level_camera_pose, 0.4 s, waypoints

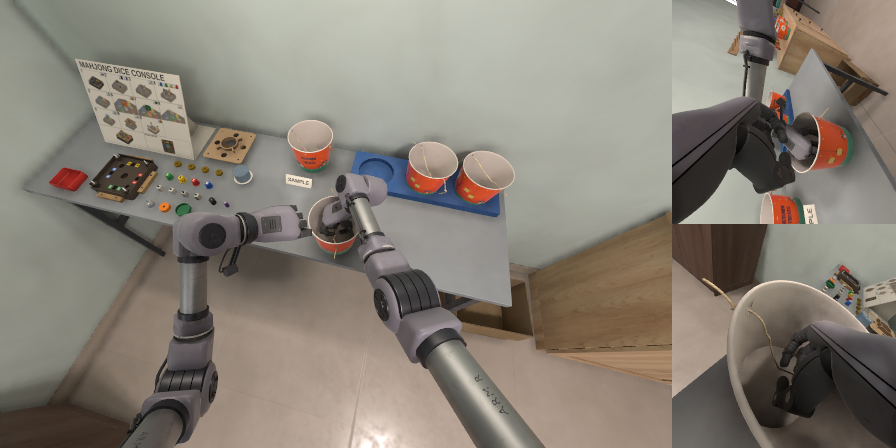R 3 753 364, 9 99 -11, -99 9 6, 5, tips 16 32 108, 22 61 110, 5 43 74, -11 40 66, -27 37 59. L -105 562 288, 12 84 54, -99 14 0, 4, tips 15 -33 108, 22 -60 109, 5 -43 74, -11 -40 66, -27 -38 60. Base. Head 0 62. Camera 1596, 0 88 47, 100 0 0
R501688341509599489401509506005t500500500i500500500m500500500r500500500l500500500 L474640322512584554401514500004t500500500i500500500m500500500r500500500l500500500 B500500500 E500500

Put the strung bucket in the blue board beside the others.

R509657342485598485404489526005 L474640322512584554401514500003t500501500i500500501
